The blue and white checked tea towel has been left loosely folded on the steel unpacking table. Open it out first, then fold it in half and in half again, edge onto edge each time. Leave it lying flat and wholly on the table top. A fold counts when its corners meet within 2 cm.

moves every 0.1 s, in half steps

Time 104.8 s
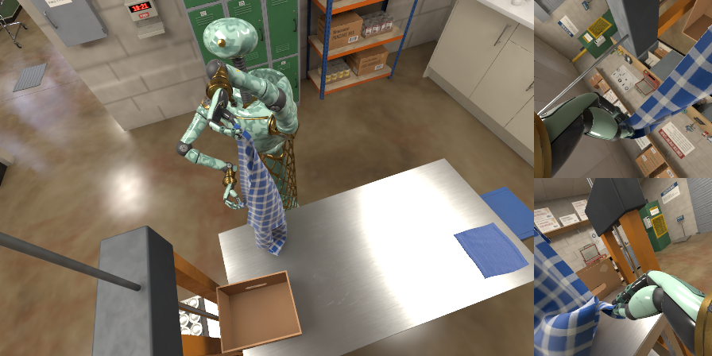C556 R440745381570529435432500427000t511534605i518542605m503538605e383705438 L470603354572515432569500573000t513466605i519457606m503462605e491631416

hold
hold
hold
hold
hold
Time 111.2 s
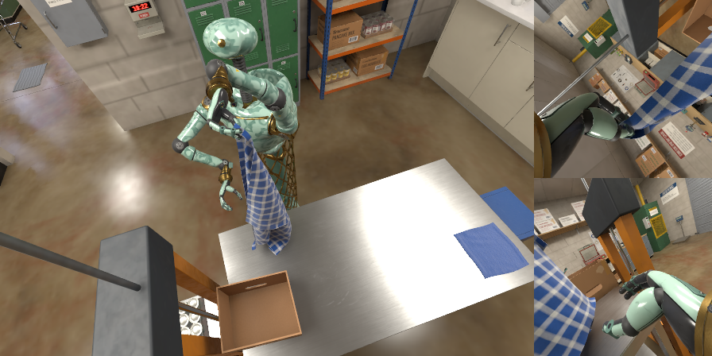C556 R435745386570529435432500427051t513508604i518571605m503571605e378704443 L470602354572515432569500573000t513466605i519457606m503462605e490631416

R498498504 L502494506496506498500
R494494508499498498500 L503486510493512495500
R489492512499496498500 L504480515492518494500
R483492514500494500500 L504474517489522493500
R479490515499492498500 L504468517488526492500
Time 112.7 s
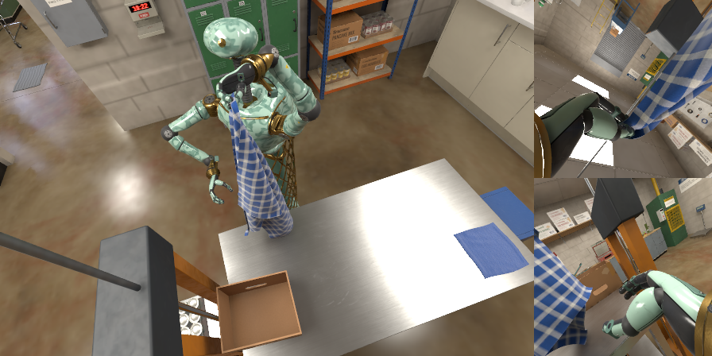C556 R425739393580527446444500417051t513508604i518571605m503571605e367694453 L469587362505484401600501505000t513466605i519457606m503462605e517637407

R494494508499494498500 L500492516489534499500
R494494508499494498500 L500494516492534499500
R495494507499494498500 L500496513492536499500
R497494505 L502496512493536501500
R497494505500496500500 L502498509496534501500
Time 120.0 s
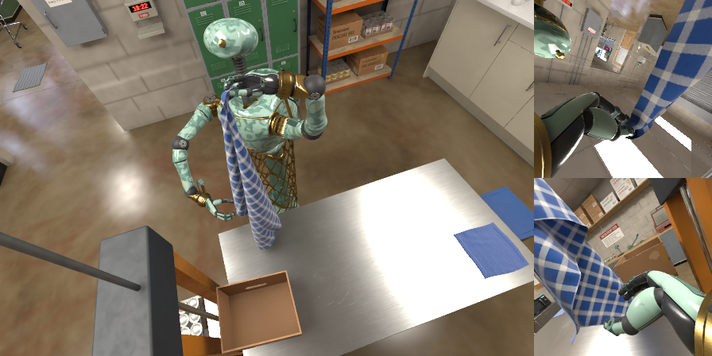C556 R435734374598520510510500400044t513511604i518567605m503568605e385690432 L467585368429468437567500426000t513466605i519457606m503462605e518646396

hold
hold
hold
hold
hold
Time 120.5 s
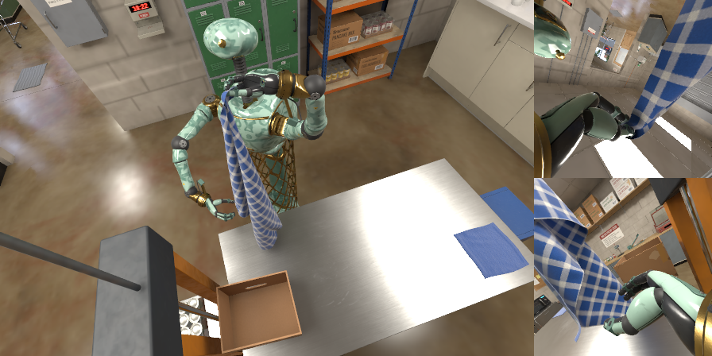C556 R435734374598520510510500400044t513511604i518567605m503568605e385690432 L467585368429468437567500426000t513466605i519457606m503462605e518646396

hold
hold
hold
hold
hold
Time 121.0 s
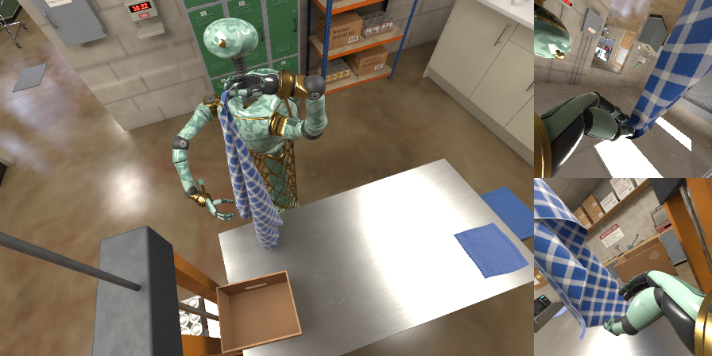C556 R435734374598520510510500400044t513511604i518567605m503568605e385690432 L467585368429468437567500426000t513466605i519457606m503462605e518646396

hold
hold
hold
hold
hold
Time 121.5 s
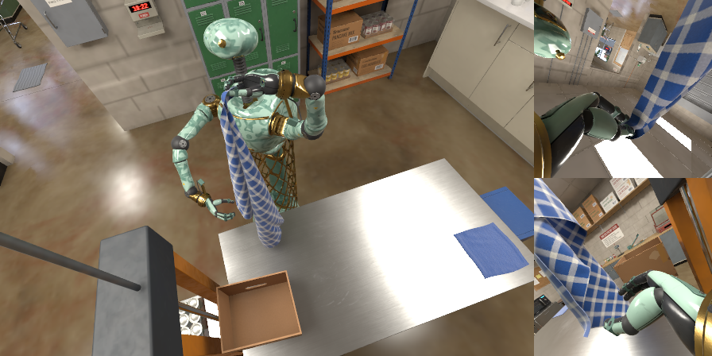C556 R435734374598520510510500400044t513511604i518567605m503568605e385690432 L467585368429468437567500426000t513466605i519457606m503462605e518646396

hold
hold
hold
hold
hold
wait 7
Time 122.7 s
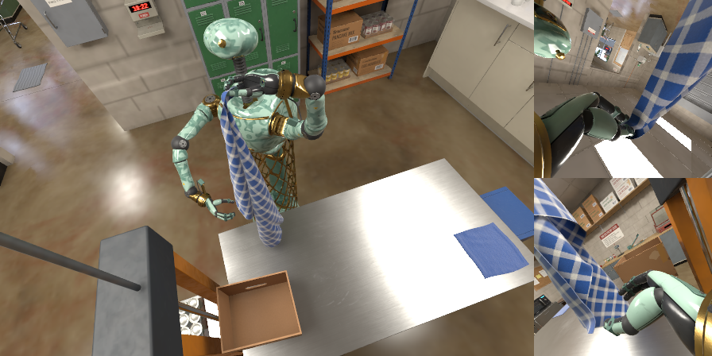C556 R435734374598520510510500400044t513511604i518567605m503568605e385690432 L467585368429468437567500426000t513466605i519457606m503462605e518646396

hold
hold
hold
hold
hold
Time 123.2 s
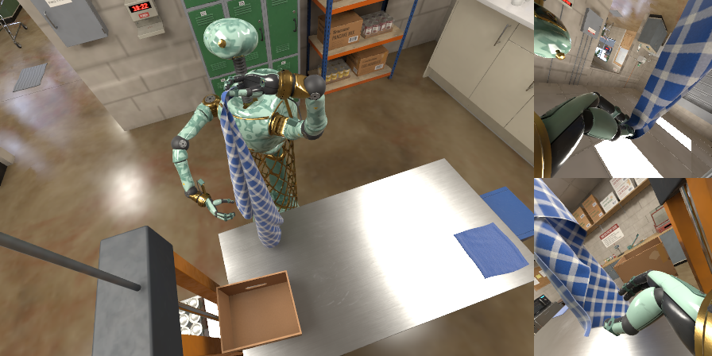C556 R435734374598520510510500400044t513511604i518567605m503568605e385690432 L467585368429468437567500426000t513466605i519457606m503462605e518646396

hold
hold
hold
hold
hold
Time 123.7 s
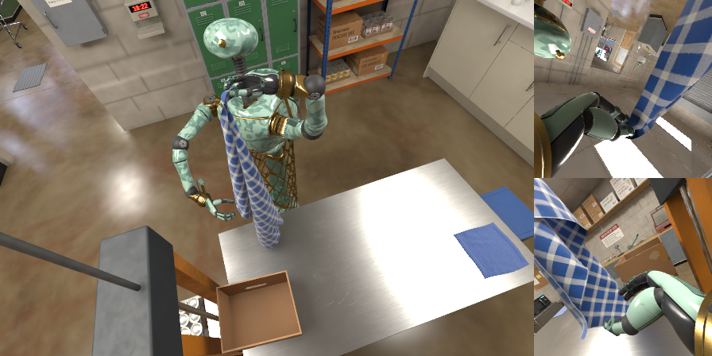C556 R435734374598520510510500400044t513511604i518567605m503568605e385690432 L467585368429468437567500426000t513466605i519457606m503462605e518646396

hold
hold
hold
hold
hold
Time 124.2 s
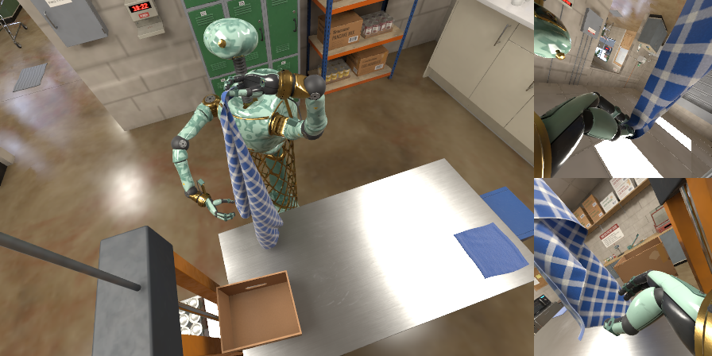C556 R435734374598520510510500400044t513511604i518567605m503568605e385690432 L467585368429468437567500426000t513466605i519457606m503462605e518646396

hold
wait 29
R503500510499506498500
R508500519499514498500
R513498531500522500500e462498529
R518498540500530500500
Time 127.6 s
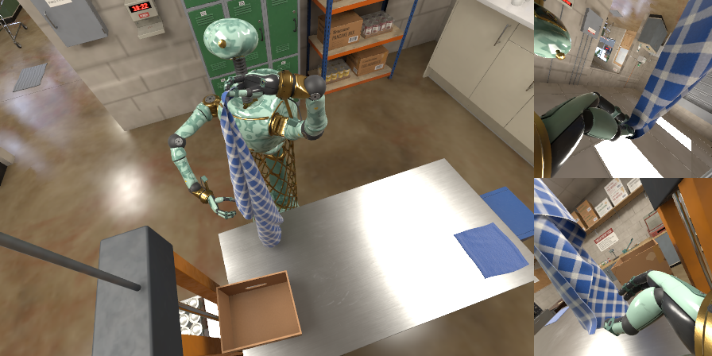C556 R436735377598519499500500400044t513511604i518567605m503568605e380690436 L467585368429468437567500426000t513466605i519457606m503462605e518646396

R520498543500532500500
R523498543498530501500
R530500540497528500500
R537502529500524500500
R540506511501514502500
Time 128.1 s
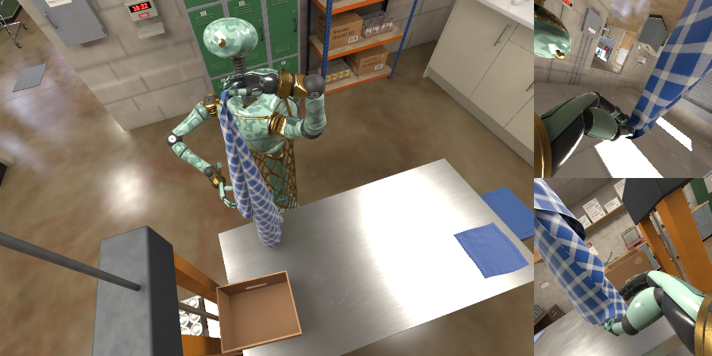C556 R444734386594519472471500404044t513511604i518567605m503568605e373698446 L467585369429468437567500425000t513466605i519457606m503462605e518646396

R541510497
R536508491498502501500
R530506493
R522504498
R513502500
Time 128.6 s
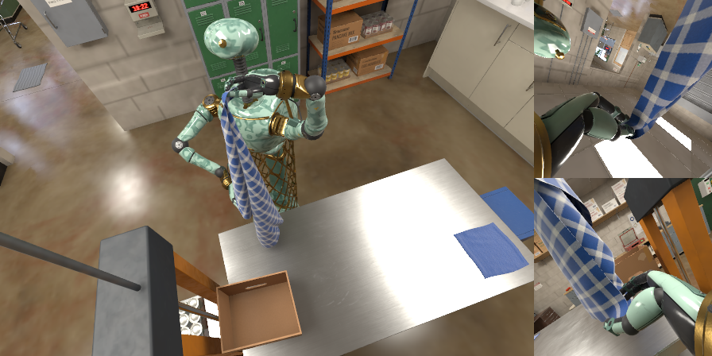C556 R453737383593520469469500405044t513511604i518567605m503568605e379701440 L468585368429468437567500426000t513466605i519457606m503462605e518646396

R507500502
hold
hold
hold
hold
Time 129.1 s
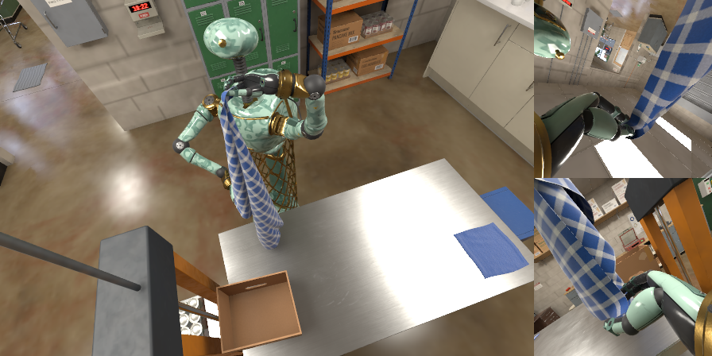C556 R454737383593520469469499405044t513511604i518567605m503568605e380702439 L467585368429468437567500426000t513466605i519457606m503462605e518646396

hold
hold
hold
hold
hold
hold
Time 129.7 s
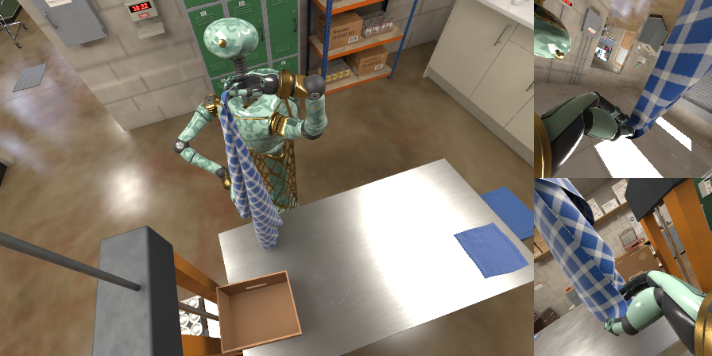C556 R454737383593520469469499405044t513511604i518567605m503568605e380702439 L467585368429468437567500426000t513466605i519457606m503462605e518646396

hold
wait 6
R495494504t500505500i500495500m500495500
R492490506
R495492507t500505500i500495500m500495500
Rt500504500i500495500m500495500
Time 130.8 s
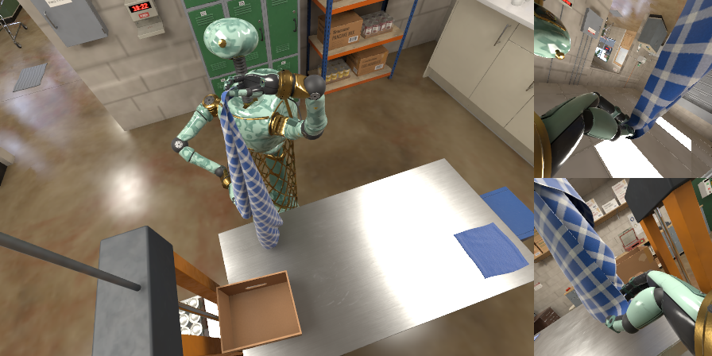C556 R453735383593520469469499405034t513516604i518562605m503563605e379700440 L467585368429468437567500426000t513466605i519457606m503462605e518646396

Rt500504500i500495500m500495500
Ri500495500m500495500
R500500503t499503500i500495500m500494500
Rt499504500i500495500m500495500
Ri500495500m500494500
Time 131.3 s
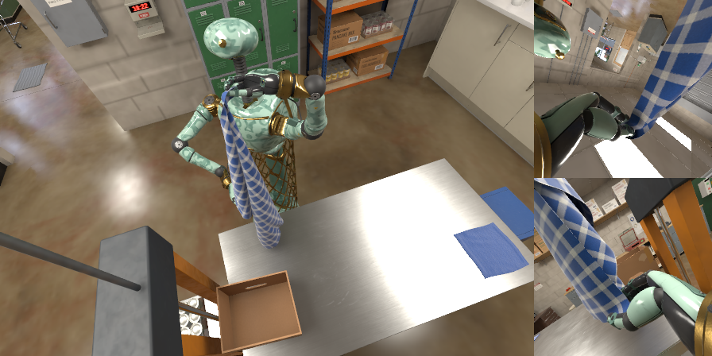C556 R453735383593520469469499405021t512521604i518554605m503554606e379700440 L467585368429468437567500426000t513466605i519457606m503462605e518646396

Rt500504500i500495500m500494500
Rt500504500i500495500m500494500
Rt500504500i500495500m500494500
Rt500504500i500495500m500494500
Rt500504500i500494500m500494500
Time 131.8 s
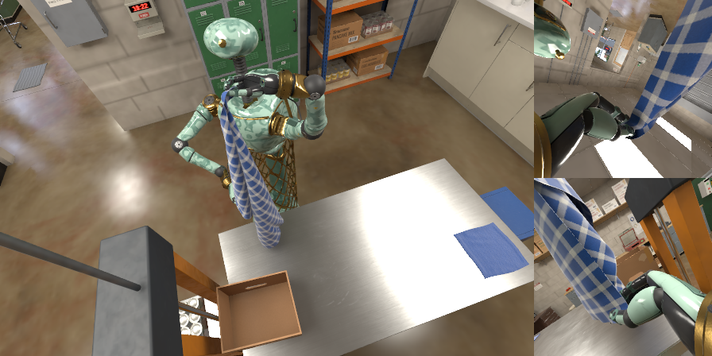C556 R453735383593520469469499405007t513526604i518547606m503545606e379700440 L467585368429468437567500426000t513466605i519457606m503462605e518646396

Rt500505500i500494500m500494500
Rt500505500i500494499m500494499
Rt500505500i500494498m500495499
Rt500505500i500495498
Rt500506500
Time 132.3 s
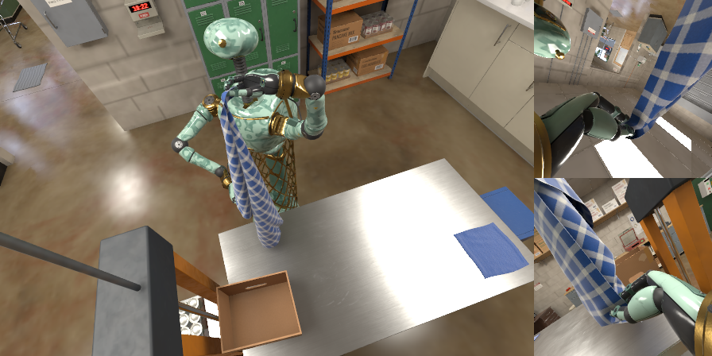C556 R453735383593520469469499405000t513530605i518541605m503540606e379700440 L467585368429468437567500426000t513466605i519457606m503462605e518646396

Rt500505499i500498499
Rt501511496i499495498m501496498
Rt502519493i498489496m501493497
Rt502524490i498486494m502491496
hold
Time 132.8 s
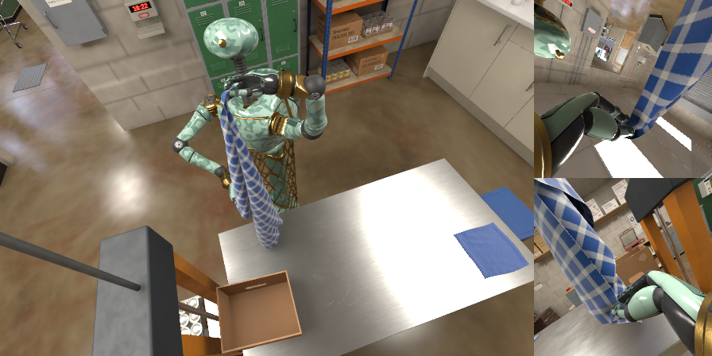C556 R453735383593520469469499405000t512532605i517541605m502538606e379700440 L467585368429468437567500426000t513466605i519457606m503462605e518646396

Rm502493496
hold
Ri500486494
hold
hold
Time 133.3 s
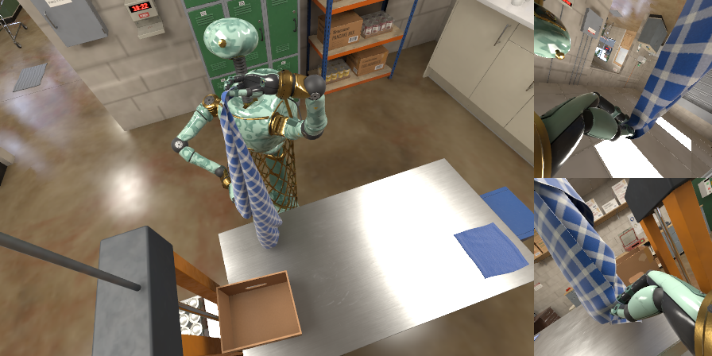C556 R453735383593520469469499405000t514532605i518541605m504538606e379700440 L467585368429468437567500426000t513466605i519457606m503462605e518646396

hold
hold
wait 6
R497498503500502500500 L500500503502494499500
R494496502500504500500 L501502502502486499500
R493494504500506500500 L503502500503480497500
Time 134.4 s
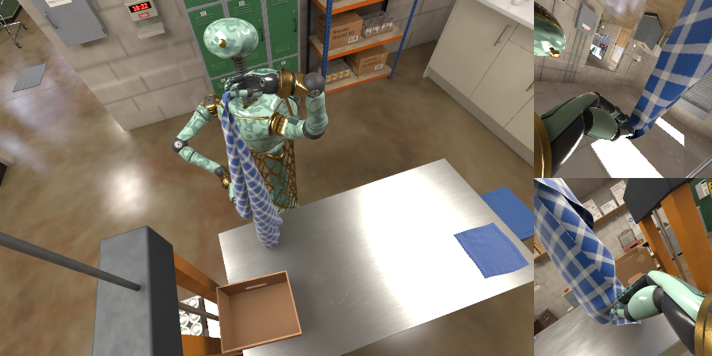C556 R453735383592520467467500406000t514532605i518540605m504538606e379700440 L468585367434470431572500431000t513466605i519457606m503462605e519646397

R493492504501508502500 L502504499506476498500
R488490502501510502500 L503504497506470498500
R487490500501510502500 L505504496505464496500
R487490500501512502500 L505504493506464498500
R487490500501512502500 L504504492507464496500
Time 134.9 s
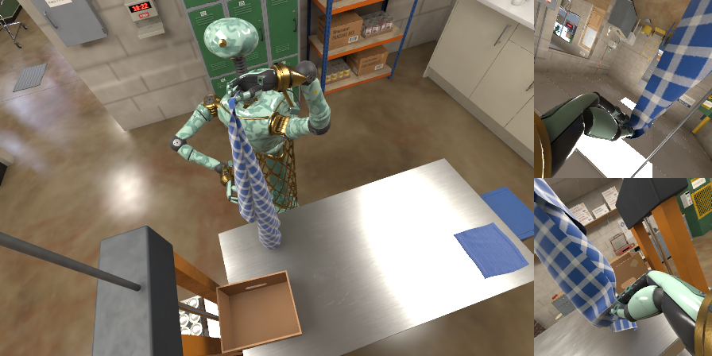C556 R449733382588522459457500410000t514532605i518540605m504538606e378698440 L470587364458476413590502456000t513466605i519457606m503462605e523646400

R487490500500512503500 L502504493507464496500
R486490502500512503500 L503504495507464496500
R488490502501512502500 L505504493507464496500
R488490502501510502500t501524490 L505504491506464498500
R487488500500510503500 L510506487507464502500
